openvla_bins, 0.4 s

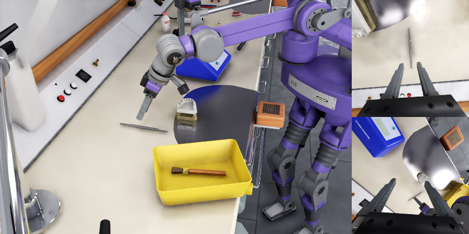R 42 -260 1158, 3 82 56, 50 48 -72, 80. L -103 -15 1126, -37 69 62, -28 55 -79, 36. Camera 682, -3 -82 -56

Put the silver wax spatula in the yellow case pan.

128 128 128 128 128 128 255 128 135 133 128 128 128 114
